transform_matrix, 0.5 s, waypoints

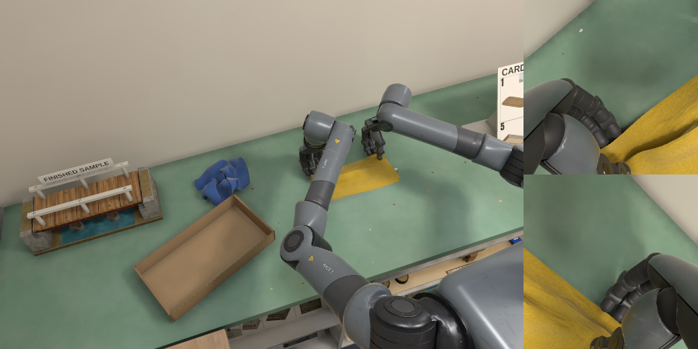R 655 -141 30, -41 1 -91, 91 1 -41, 29, tips 17 24 124, 26 69 125, 6 69 125, -15 69 121. L 660 52 31, -41 1 -91, -91 6 41, 28, tips 17 -24 124, 26 -69 124, 6 -69 125, -15 -69 121. Camera -50 464 1027, 60 -19 -77, -38 -92 -7
right matrix: -0.007 0.911 -0.413 0.655 1.000 0.012 0.009 -0.141 0.013 -0.412 -0.911 0.030; gripper: 0.029; thumb: 0.017 0.024 0.124; index: 0.026 0.069 0.125; middle: 0.006 0.069 0.125; ring: -0.015 0.069 0.121
left matrix: -0.054 -0.912 -0.406 0.660 -0.998 0.057 0.005 0.052 0.018 0.406 -0.914 0.031; gripper: 0.028; thumb: 0.017 -0.024 0.124; index: 0.026 -0.069 0.124; middle: 0.006 -0.069 0.125; ring: -0.015 -0.069 0.121

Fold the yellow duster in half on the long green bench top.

right matrix: -0.005 0.911 -0.412 0.661 1.000 0.010 0.009 -0.141 0.013 -0.412 -0.911 0.051; ring: -0.015 0.068 0.121
left matrix: -0.054 -0.912 -0.406 0.666 -0.998 0.057 0.005 0.051 0.018 0.406 -0.914 0.051; gripper: 0.029; thumb: 0.017 -0.024 0.123; index: 0.025 -0.070 0.124
